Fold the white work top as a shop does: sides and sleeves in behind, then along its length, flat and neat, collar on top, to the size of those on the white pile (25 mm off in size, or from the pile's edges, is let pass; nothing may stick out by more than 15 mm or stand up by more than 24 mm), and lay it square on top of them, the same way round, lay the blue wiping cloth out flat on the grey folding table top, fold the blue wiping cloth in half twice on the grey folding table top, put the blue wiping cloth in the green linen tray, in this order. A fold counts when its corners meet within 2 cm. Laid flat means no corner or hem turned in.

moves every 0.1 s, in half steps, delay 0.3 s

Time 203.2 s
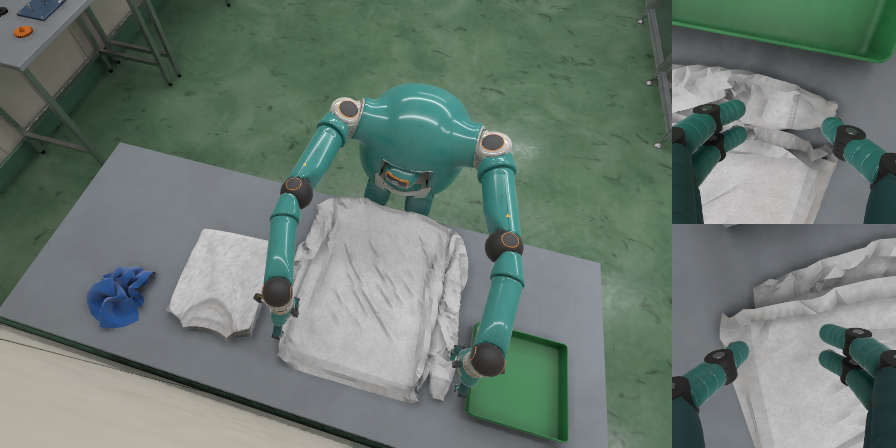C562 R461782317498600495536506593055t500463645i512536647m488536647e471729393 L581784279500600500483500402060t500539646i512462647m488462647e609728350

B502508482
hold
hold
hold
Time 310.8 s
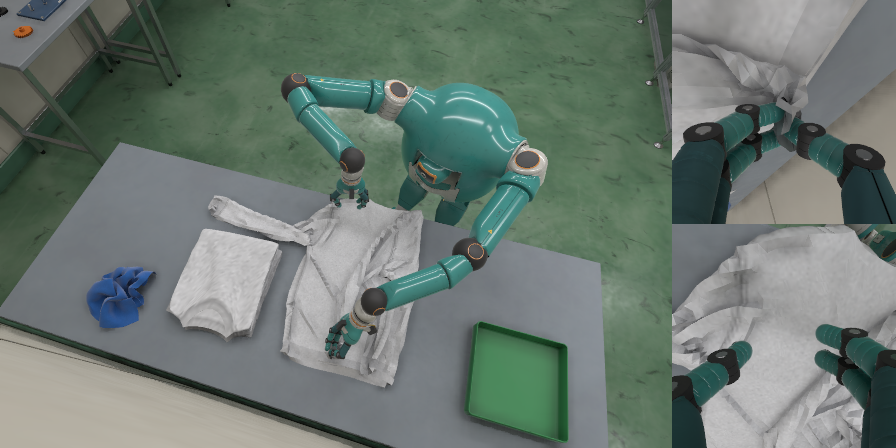C562 R511776413500600500600500506050t500466645i512533647m488533647e469709474 L496794297452579461515464408000t500506643i512492645m488494645e592744352

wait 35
L498506501502500496500
L497512502507500493500t500496498i500504499m500503499
L497506502506500494500t500510501i500491501m500490501
L498498501t500508502i500494501m500493501
L500486500t500517502i500485501m500484501
L498474501t500520501i500482500m500481501
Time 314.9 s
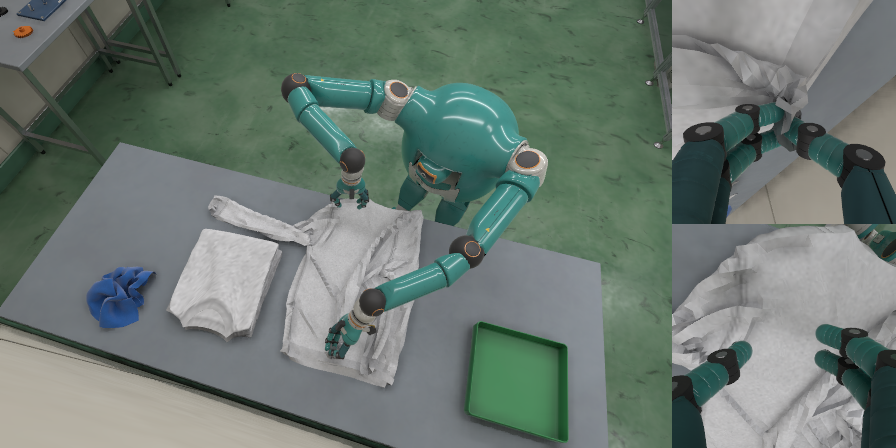C562 R511776413500600500600500506050t500466645i512533647m488533647e469709474 L496795298454581463514466407000t500507644i512492646m488494645e588743354

L495458503t500518500i500482500m500482500
L492446510i500489500
L488436515504496502500
L485432520507490507500m500498500
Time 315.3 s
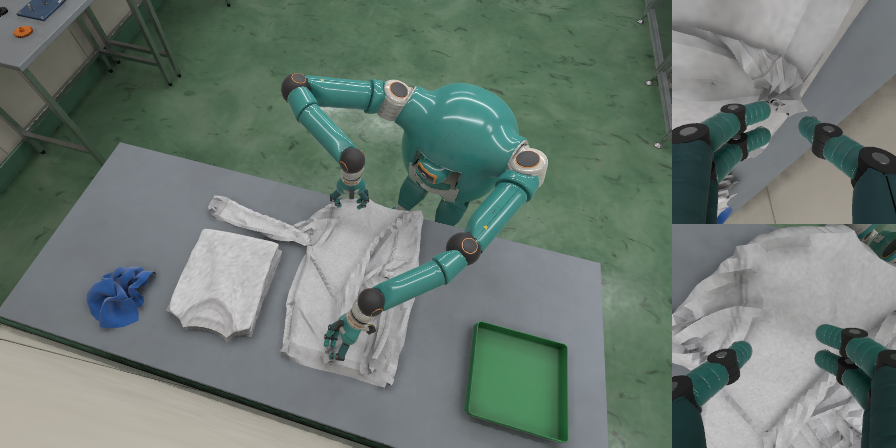C562 R511776413500600500600500506050t500466645i512533647m488533647e469710474 L495793298455581463514466407028t500524646i512478647m488479646e587741355

L476430526510484515500
L473432528512480518500
L470432530513480520500
L467436534513480520500
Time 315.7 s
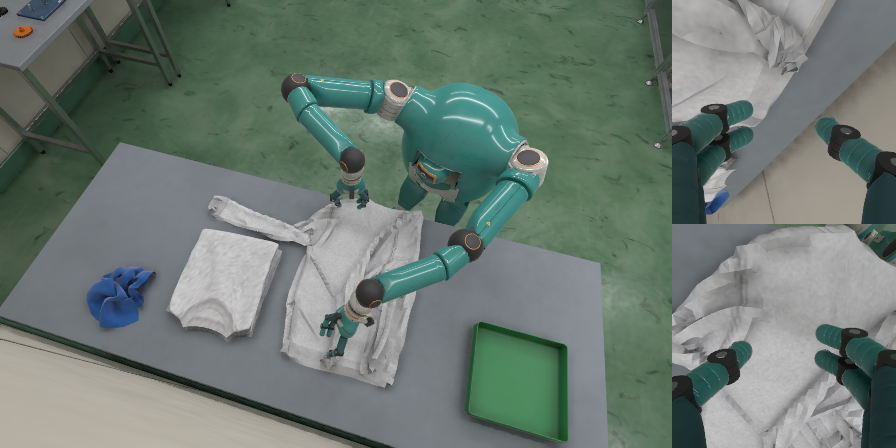C562 R511776413500600500600500506050t500466645i512533647m488533647e469709474 L493780301454581464518469407049t500534645i512468647m488468646e587735355

L467436534513478520500
L467438534514480517500
L475450527512484514500
L480466521508488512500
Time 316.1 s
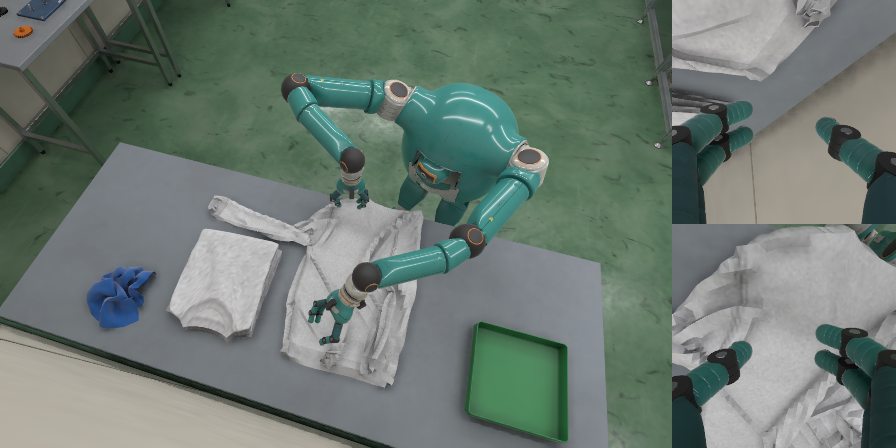C562 R511776413500600500600500506050t500466645i512533647m488533647e469709474 L486765307448578464536481408050t500534645i512468647m488467646e585729355

L490482507
hold
L500500500500500500500
hold
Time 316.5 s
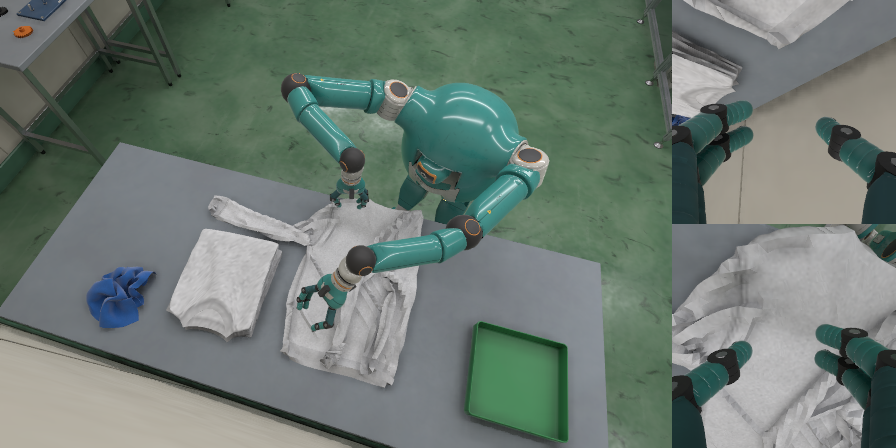C562 R511776413500600500600500506050t500466645i512533647m488533647e469709474 L480754313444575463549493413050t500534645i512468647m488467646e582724359

hold
L517508500499504496500t500501500i500498500m500498500
L536518503501510490500t500504500i500495500m500495500
L556528501502516484500t500504500
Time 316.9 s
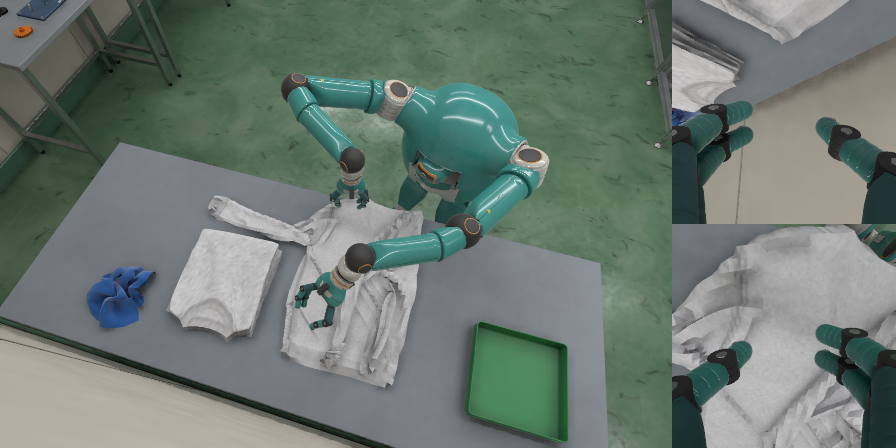C562 R511776413500600500600500506050t500466645i512533647m488533647e469710474 L480753313444574463549494413050t500534645i512468647m488467646e582724359

L568534505503522479500t500504500i500496500m500496500
L575536505503524476500t500505500i500495500m500495500
L577536506502524474500
L578538505502526474500t500506500i500494500m500494500
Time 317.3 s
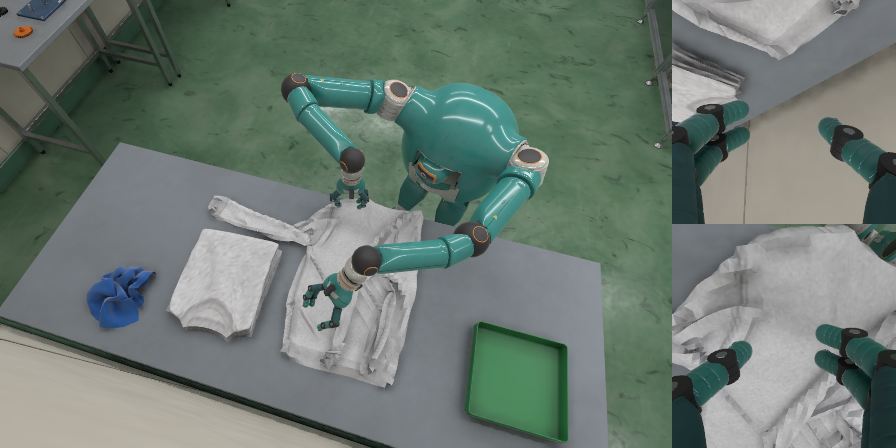C562 R511776413500600500600500506050t500466645i512533647m488533647e469709474 L487757314447578467543491410056t500537645i512464647m488464646e589726353

L580538504503526476500t500504500i500496500m500496500
L580538504503524476500t500506500i500494500m500494500
L578536505502524474500t500503500i500496500m500497500
L577536506502524474500t500506500i500494500m500494500
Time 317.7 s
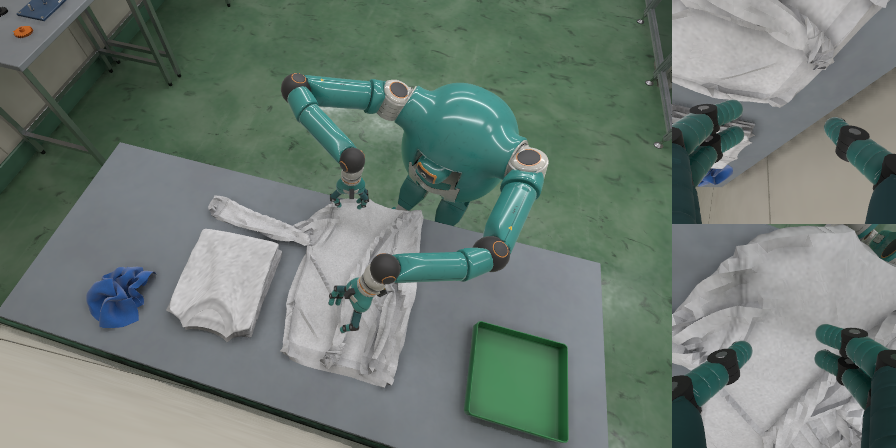C562 R511776413500600500600500506050t500466645i512533647m488533647e469709474 L503765316456587477524486404066t500542645i512459647m488459646e601729344

L577538503503524476500t500504500i500496500m500496500
L577538503503522476500t500506500i500494500m500493500
L577540503502522474500t500503500i500497500m500497500
L574540506502524474500t500506500i500494500m500494500
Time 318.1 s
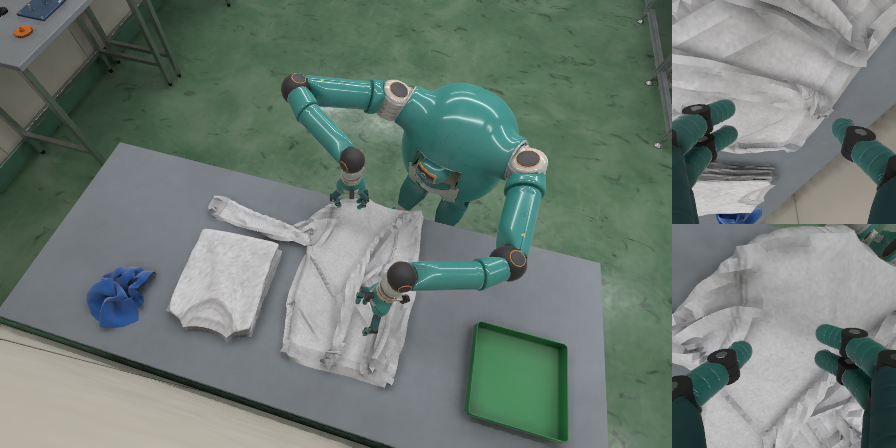C562 R511776413500600500600500506050t500466645i512533647m488533647e469710474 L521773317469594485504485401077t500548645i512453647m488454646e611731339

L569542506502524477500t500502500i500497500m500498500
L559542509503520479500t500506500i500494500m500494500
L548544506505516482500
L529546504507508486500
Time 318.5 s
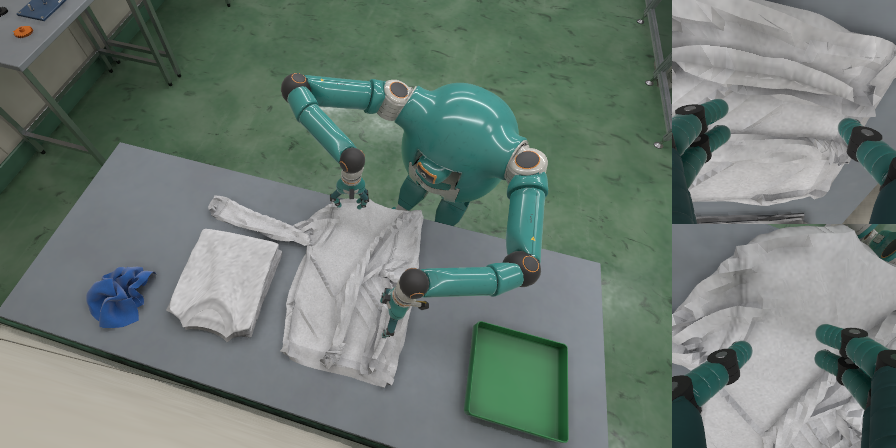C562 R511776413500600500600500506050t500466645i512533647m488533647e469710474 L538782318484598490484488402089t500553645i512448647m488448647e620734336

L517548503508502490500
L506544506508500494500
L501538504507500496500
L495530503
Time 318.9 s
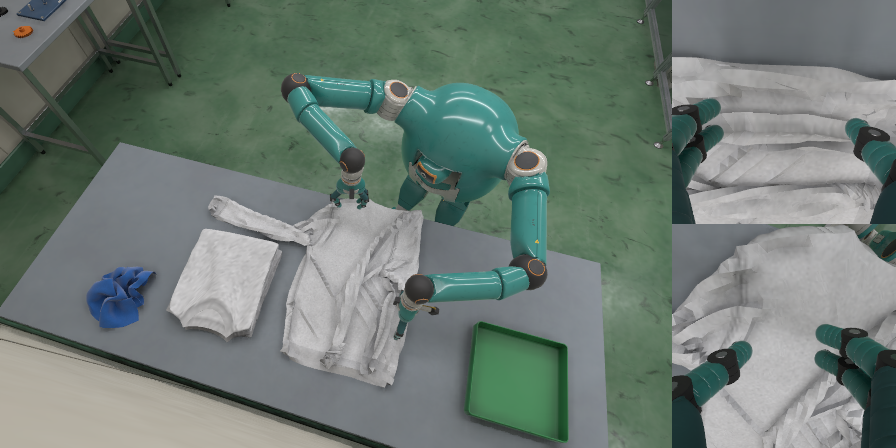C562 R511776413500600500600500506050t500466645i512533647m488533647e469709474 L548791320496600495471494404099t500559645i512442647m488442647e624737336

L492522503502500499500
L492516503
L494510502
L497504499
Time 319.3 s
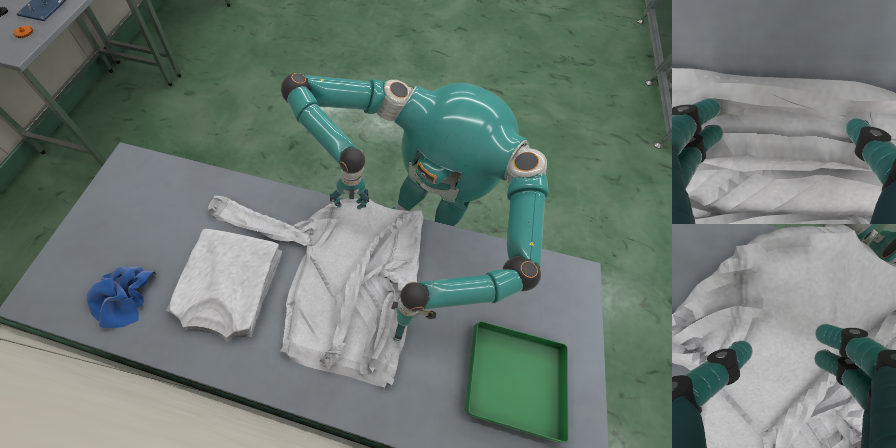C562 R511776413500600500600500506050t500466645i512533647m488533647e469709474 L549799321500600500471499404100t500559645i512442647m488442647e622741336

hold
hold
L494500502
L486500505
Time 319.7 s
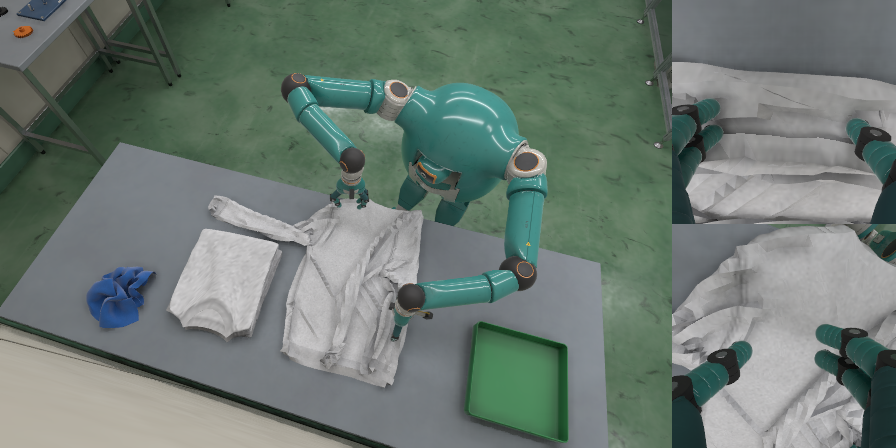C562 R511776413500600500600500506050t500466645i512533647m488533647e469709474 L548802321500600500471500404100t500559645i512442647m488442647e621742337

L478500507
L472500509
L470500508
L470500508
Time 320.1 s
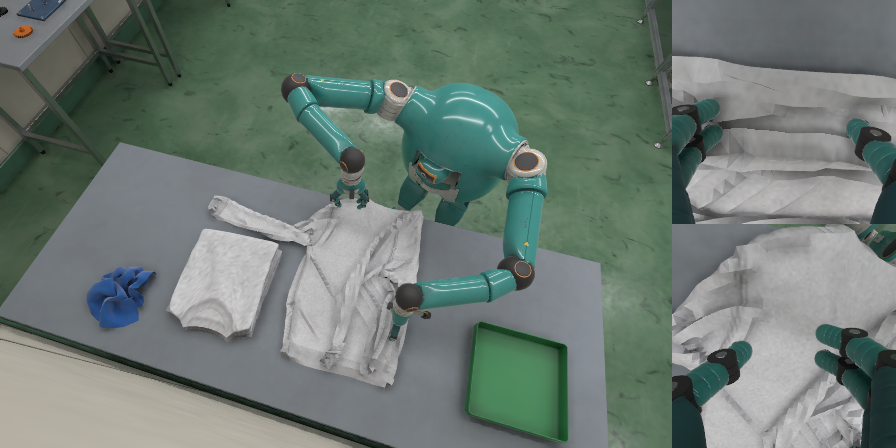C562 R511776413500600500600500506050t500466645i512533647m488533647e469709474 L546802322500600500471500404100t500559645i512442647m488442647e619742337

L471502510
L471500510
L470500508
L470500508
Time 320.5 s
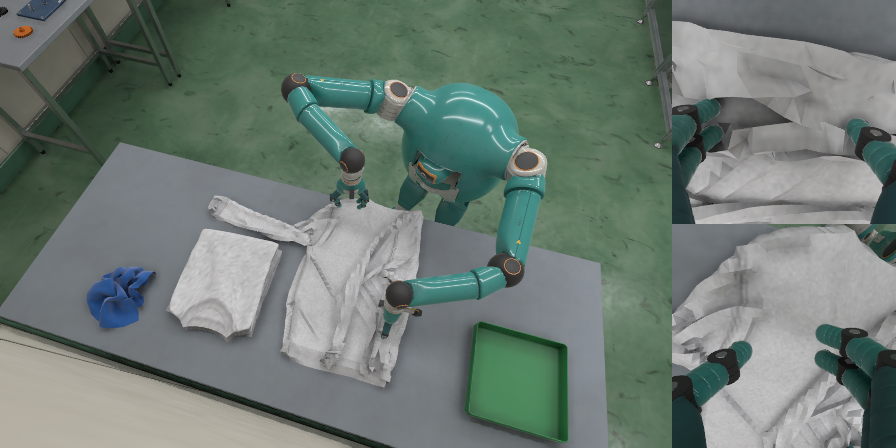C562 R511776413500600500600500506050t500466645i512533647m488533647e469709474 L539802324500600500471500404100t500559645i512442647m488442647e613742339

L471500510
L471500510
L474498508
L477494508
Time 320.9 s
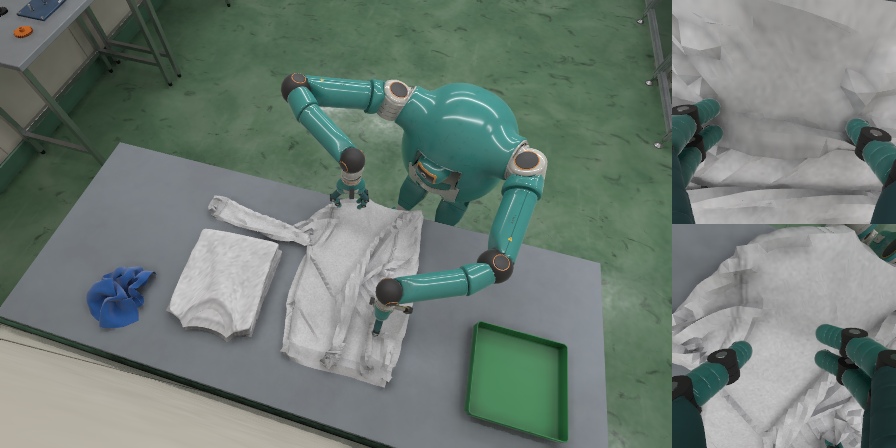C562 R511776413500600500600500506050t500466645i512533647m488533647e469709474 L533802326500600500471500404100t500559645i512442647m488442647e606742342

L478488507
L482482505
L486476505
L491474504
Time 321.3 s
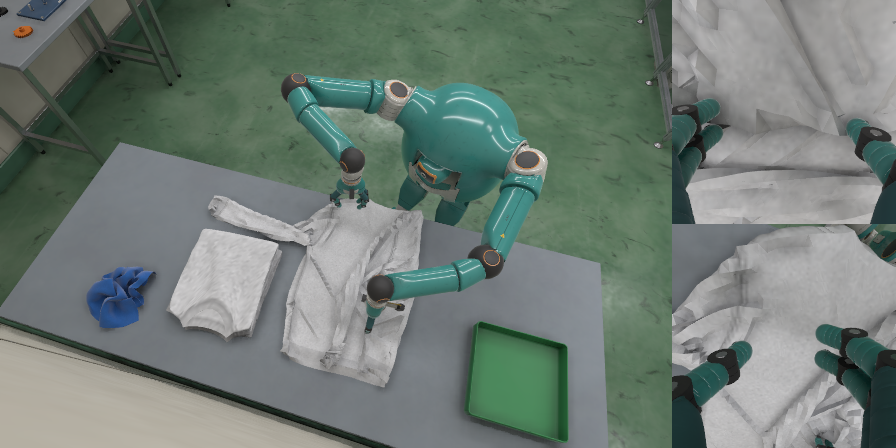C562 R511776413500600500600500506050t500466645i512533647m488533647e469709474 L527801327500600500471500404100t500559645i512442647m488442647e600742345

L492478503
L494484502
L498492501
L500496500
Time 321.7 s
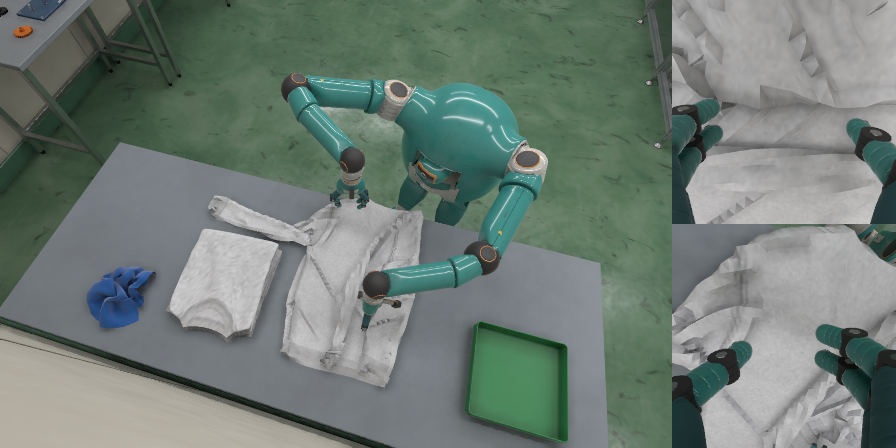C562 R511776413500600500600500506050t500466645i512533647m488533647e469709474 L525796328500600500471500404100t500559645i512442647m488442647e597739347

hold
hold
R485498496 L514486493
R469498490 L532470486
R454498485 L550450478
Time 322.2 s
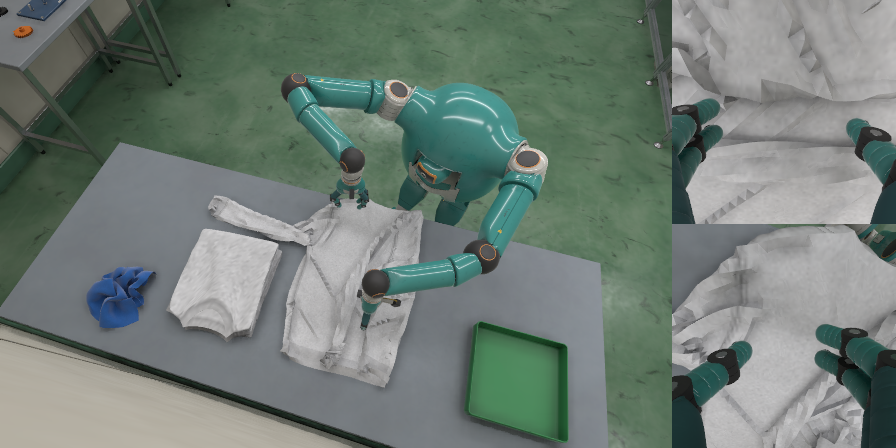C562 R511776413500600500600500506050t500466645i512533647m488533647e469710474 L524795328500600500471500404100t500559645i512442647m488442647e596738347

R442496481 L564440474
R438496479 L574438470
R442496479i500501500m500501500 L578446469t500498500i500502500m500502500
R452498479 L584458467500494500500t500494500m500503500
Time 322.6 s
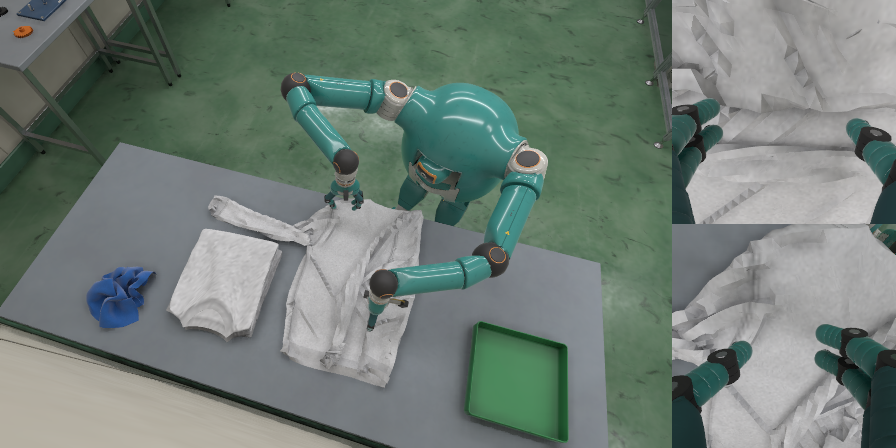C562 R505776411500600500600500506050t500466645i512533647m488533647e469710476 L530789326500600500471500404100t500559645i512442647m488442647e603735343

R459500479t500499500 L589472467498488501500t500496500i500502500m500503500
R465500477 L592482469498484501500t500497500
R470500477i500501500m500501500 L594488468497484499500t500494501i500505501m500505501
R473502477500502500500 L596490467497486499500t500498500i500504500m500504500
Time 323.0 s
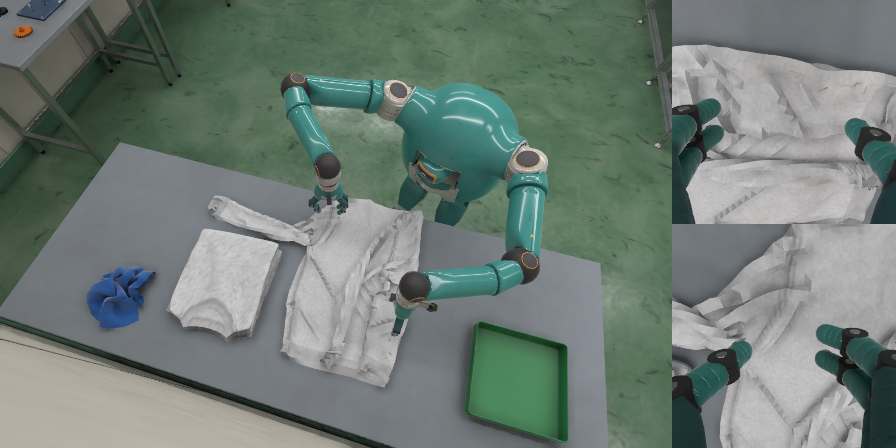C562 R493775406500600500600499506050t500466645i512533647m488533647e468711477 L547777319499600499473499404097t500557645i512443647m488443647e619730337

R473502477t500499500 L597490468498486501500t500499500i500504500m500505500
R474502476 L597492468498484501500t500499500i500503500m500504500
R474502476e502498482 L599492467497484502500i500504500m500505500
R473502477498502501500 L599492467496484501500t500497500
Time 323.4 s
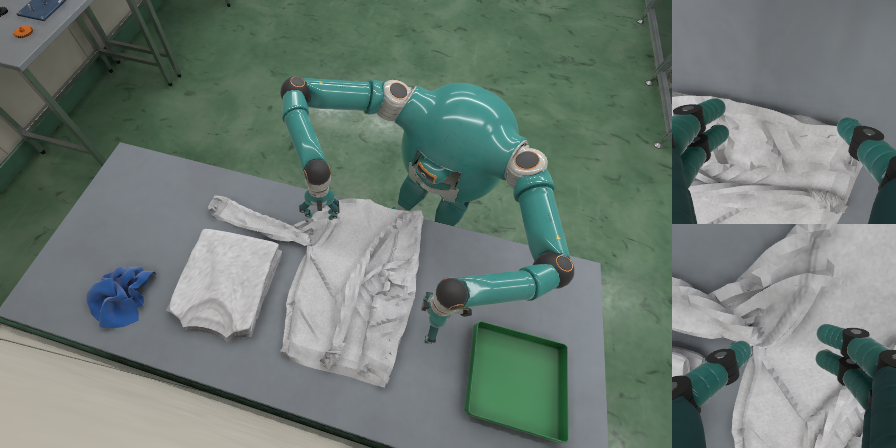C562 R486775401501600500600499505052t500465645i512534647m488534647e469713474 L567774312499600497484496401087t500552646i512447647m488448647e639728334

R473500477t500499500i500501500m500501500 L600492469497484499500t500497500i500504500m500505500
R472498476 L598490470498484501500t500497500i500504500
R473500477i500502500m500502500 L597490468498484501500t500497500i500504500m500505500
R473500477i500501500 L599490467496484501500t500497500i500504500
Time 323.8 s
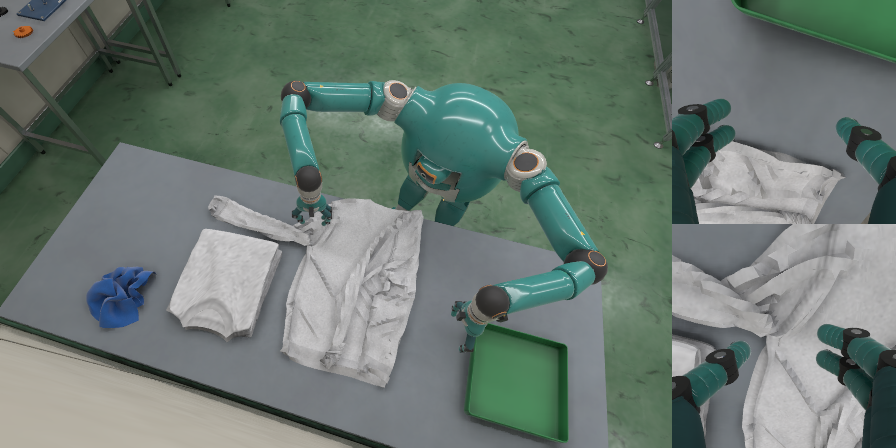C562 R480775396501600500600499504052t500464645i512534647m488534647e469713470 L589772305498600494495494400082t500551646i512451647m488453647e659726336

R473502477501502502500t500499500i500501500 L597492468496486501500t500497500i500504500m500505500e565470536
R473502477 L597490468498486501500t500497500i500504500
R473502477t500499500i500501500m500501500 L597490468498484501500t500493500i500505500m500505500
R473502477 L597490468497484502500t500496500i500505500
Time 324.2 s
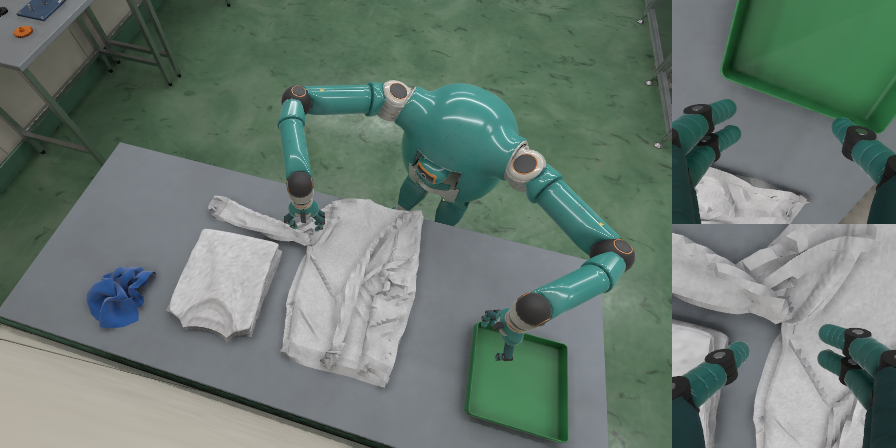C562 R474775391500600500600500504054t500464645i512535647m488535647e470714466 L610770299498600491508491401073t500547646i512455647m488458647e675722342

R473502477t500499500i500501500 L595492470496484501500t500496500i500505500m500505500
R474500476498502501500 L597492468496484501500t500495500i500505500
R474500476 L592492469497486502500i500505500m500503500
R478500481 L577492475498488501500t500495500
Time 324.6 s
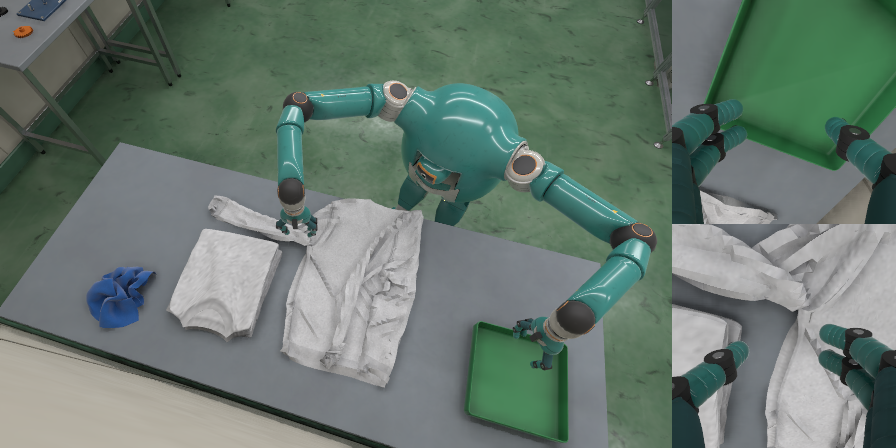C562 R468776386500600501600500503056t500463645i512536646m488536647e471716461 L631768292498599489519490402063t500541646i512461647m488463647e687716350

R482500488 L555494482497490499500t500497499i500503499m500503499
R491502494 L529496490t500492499i500507499m500507499
L511500498t500499500i500501500m500501500
L500500500i500499500m500498500
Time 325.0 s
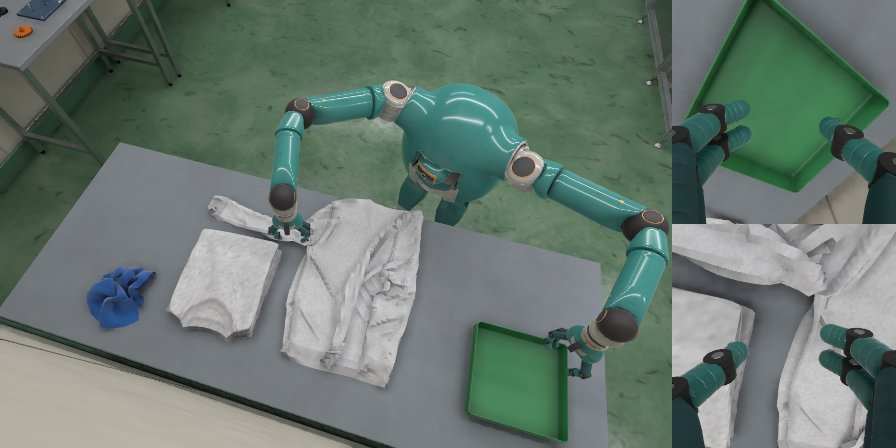C562 R463776381500600500600500502057t500462645i512536646m488536647e472717456 L650766286498599487529488405053t500536646i512466647m488466647e693712356

Li500497500
Lm500498500
L500500500 B502497497
B506491491
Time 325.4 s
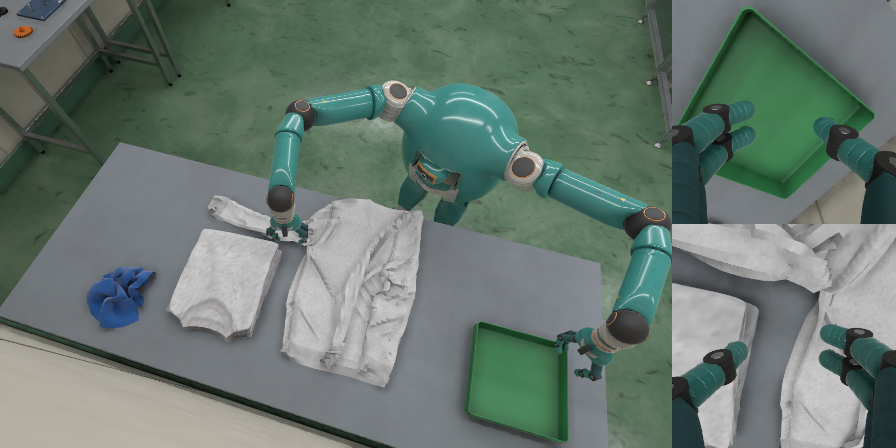C562 R462776381500600500600500502057t500462645i512536646m488536647e473717455 L654766285498599486531487406047t500533645i512469647m488469646e694711357

B510484485
B514478479
R496502501 B518473475
B520469471
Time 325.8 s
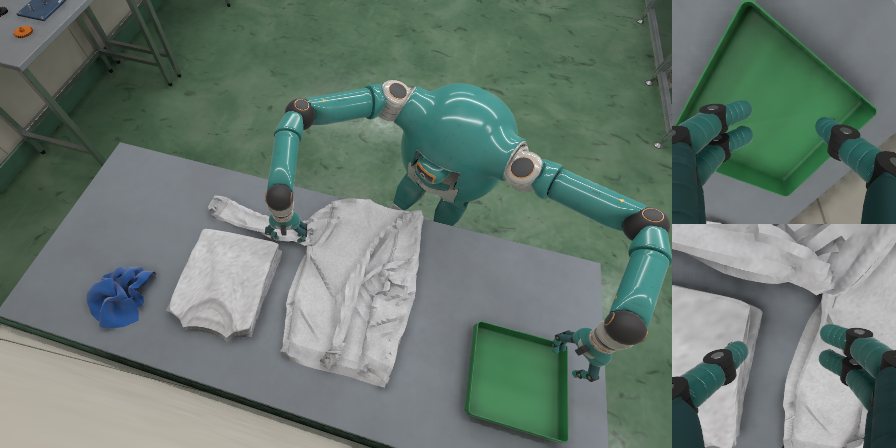C562 R460775382499600500600501501057t500462645i512536646m488536647e471717456 L651766284498599486530487406050t500534646i512467646m488467646e691711356

B521466468
B522464466
B523464466
B522465467
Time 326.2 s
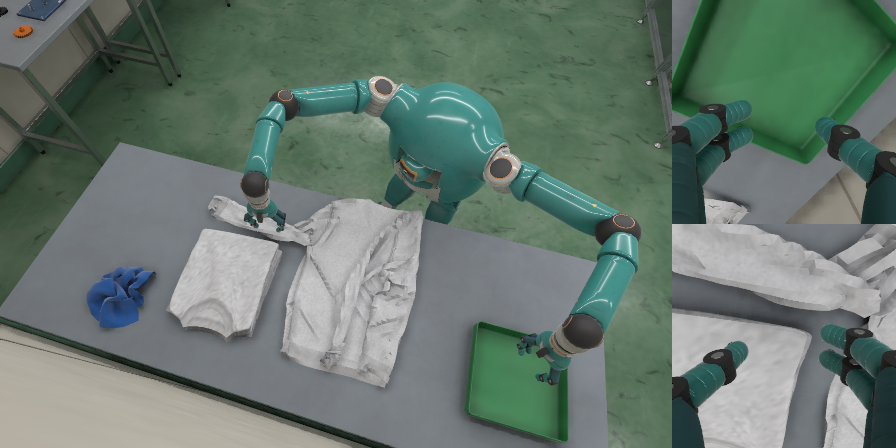C562 R441776394499600500600501494057t500462645i512536646m488536647e457717467 L624766283497599486523487404050t500534646i512467646m488467646e669711351

B520468470
B518472473
B516476477
B512481482
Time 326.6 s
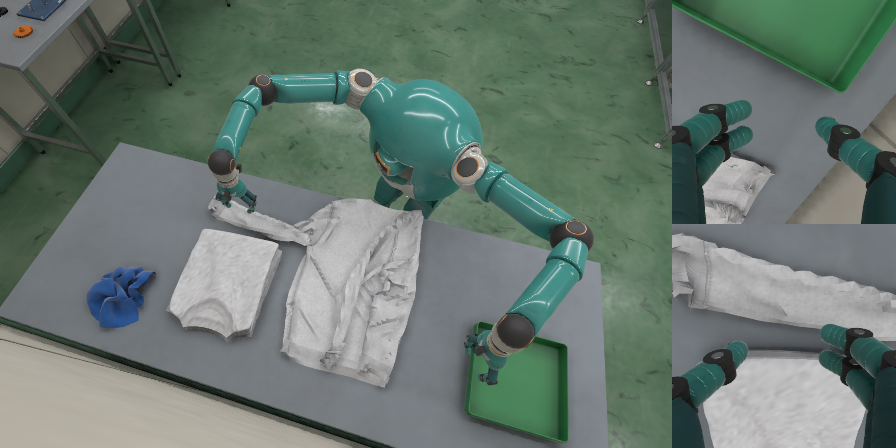C562 R416776413500600500599500484057t500462645i512536646m488536647e440717484 L587766284496599486513487402050t500534646i512467646m488467646e639711347

B508487488
B504494494
hold
hold
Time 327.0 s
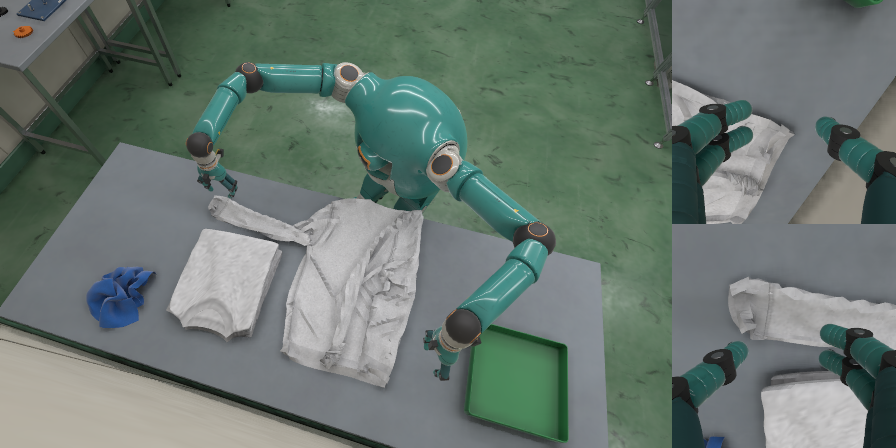C562 R400776428500600500597500477057t500462645i512536646m488536647e429717497 L561766287495599486506487401050t500534646i512467646m488467646e618711346

hold
hold
R496504501 L491506501500492500500t500499500i500501500m500501500
R494508502500502500500 L484514501503484501500t500497500i500503500m500503500
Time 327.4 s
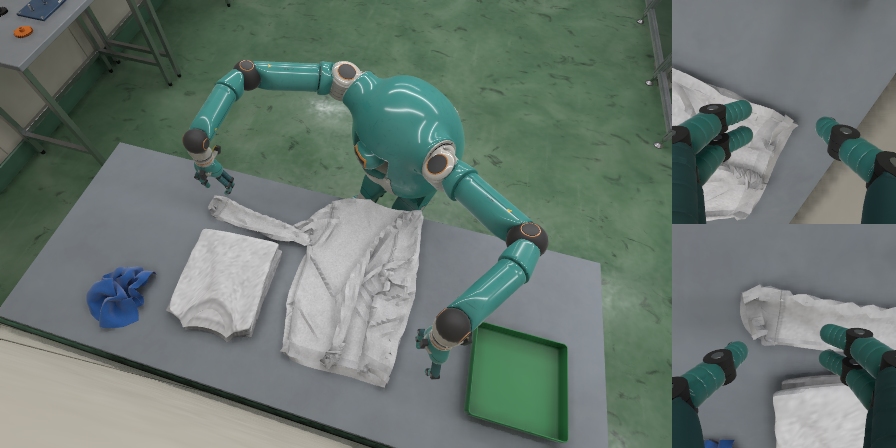C562 R398776430500600500597500476057t500462645i512536646m488536647e428717499 L558766287495599486505487401050t500534646i512467646m488467646e615711346

R491516501499504498500 L477522501503474501500t500496499
R488520501499504498500 L471526503504468499500t500497500i500503500
R487522502499504498500 L466528506506464501500t500497500m500502500
R486522500500506500500 L465530505504464502500t500493499i500506499m500506499
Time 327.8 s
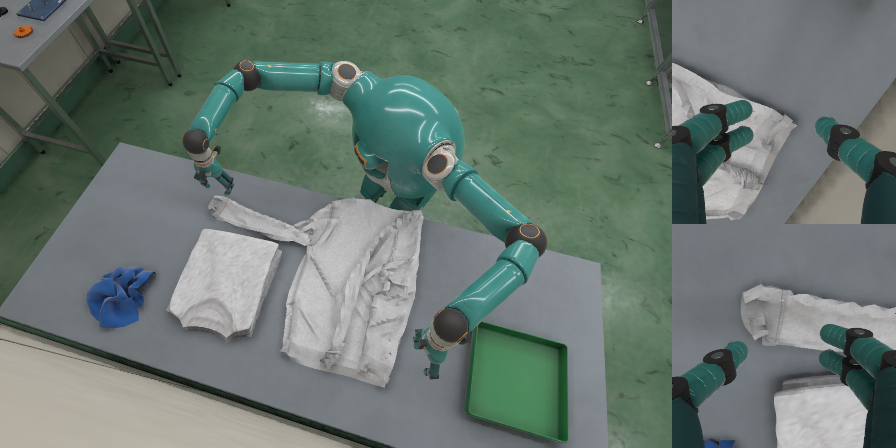C562 R397776430500600500597500475057t500462645i512536646m488536647e428717499 L557767287495599487511487401048t500533646i512468646m488468646e614712345

R486520500500506500500 L466530504504464502500t500499500i500501500m500501500
R487520502501504497500 L465530502506464501500t500495499i500504500m500504500
R488522503501504497500 L465530502506464501500t500499501m500502501
R487522502499506498500 L466530504504464499500t500498500i500502500m500502500
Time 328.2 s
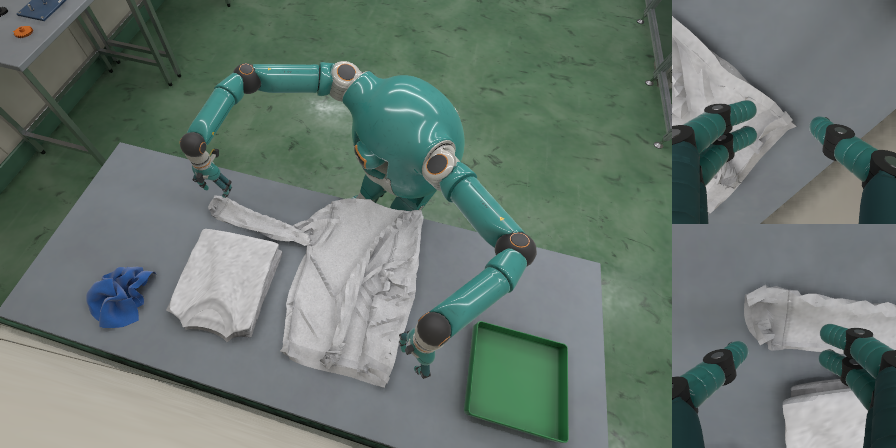C562 R394781430501600499596499472057t500462645i512536646m488536647e427720498 L550773288498599489536491407040t500528645i512471646m488471646e609716342

R487520502 L467528505503464501500t500493499i500506499m500505499
R487520502500504500500 L466528504504464502500t500499500i500500501m500501500
R487522502500506500500 L468530502506464501500t500496500i500503500m500503500
R487522502499506498500t500501500i500499500m500499500 L466530504506464501500t500499501m500502501
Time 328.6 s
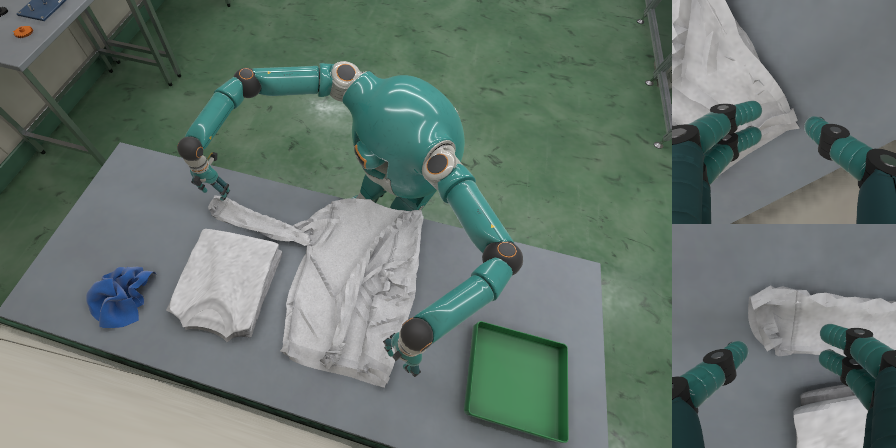C562 R392786431502600499595498468057t500462645i512536646m488536647e427723496 L542779289500600493560494420034t500525645i512475646m488474646e602722338

R487520502499504498500 L466528504504464502500i500504500m500504501
R488520501499504498500 L469528501503464501500t500497499i500503499m500502499
R490522499499504498500 L471530500504466499500t500498500i500502500m500503500
R490524499500504500500 L474530501504472502500t500497499i500502499m500503499
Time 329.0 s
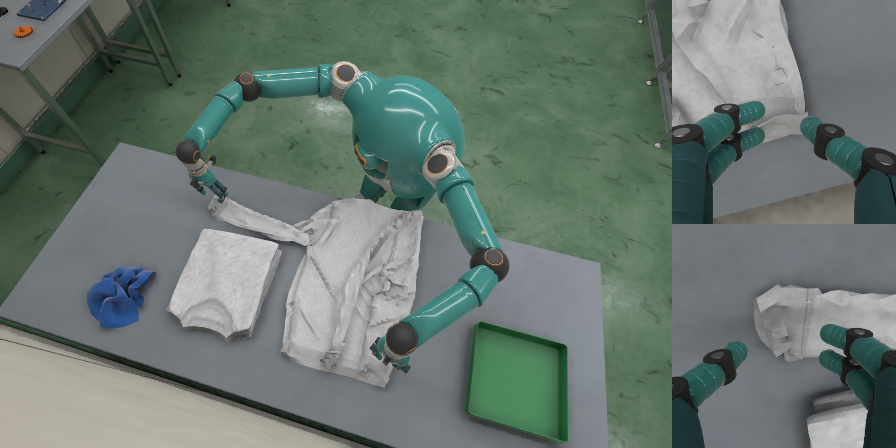C562 R389790431503600499593497465057t500463645i512536646m488536647e427726495 L535786289500600496579498439026t500521645i512478646m488477646e595726336

R493528500 L481532501501482502500t500492498i500505499m500507499
R496532501500502500500 L489534502t500499500i500501500m500501500
R498534501 L492534503500500500500t500495499i500504500m500504499
R498532501 L496532501t500505502i500499501m500498501
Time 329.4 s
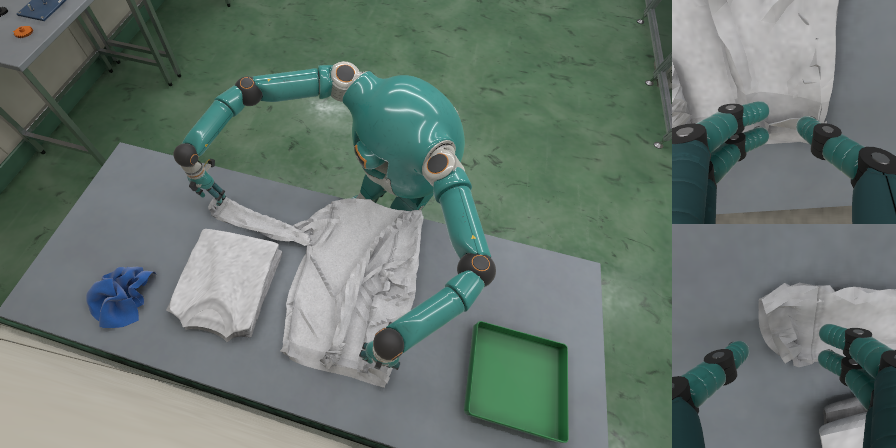C562 R386795431504600498592496462055t500463645i512536646m488536647e427728493 L529792290500600500592500460021t500518645i512480646m488481646e588731335

R498526501 L497528499
R500520500 L498520501
R502510499 L498510501
hold
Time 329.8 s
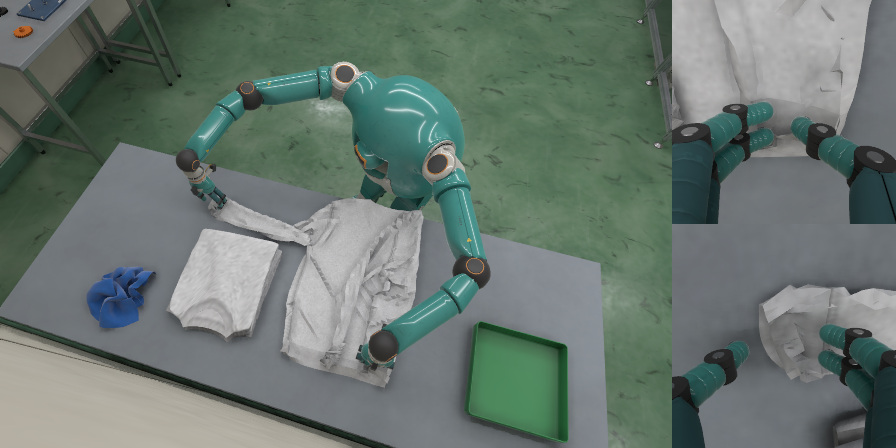C562 R386802431504600498592496461055t500463645i512536646m488536647e427732492 L527799290500600500593500463014t500515644i512484646m488484646e586734335

hold
hold
hold
hold
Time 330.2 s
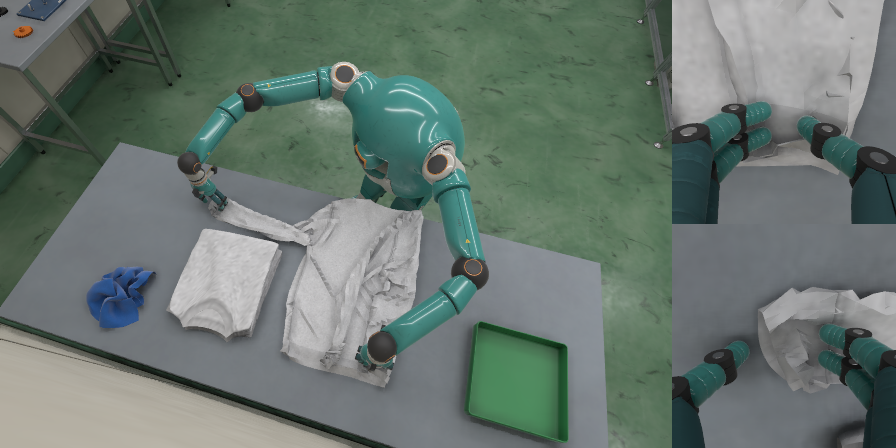C562 R386804431504600498592496461055t500463645i512535646m488535647e428734491 L526802290500600500593500463020t500519646i512482646m488482647e586735335

R502500499 L502500499
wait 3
Rt500502500i500498500m500498500 L499500498
Rt500506499i500495499m500495499 L498500497
R501500497501500502500t500505500i500495500m500495500 L497500492
Rt500504500i500495500m500495500 L495500489
R502500499501500502500t500504501i500496501m500495501 L495500489
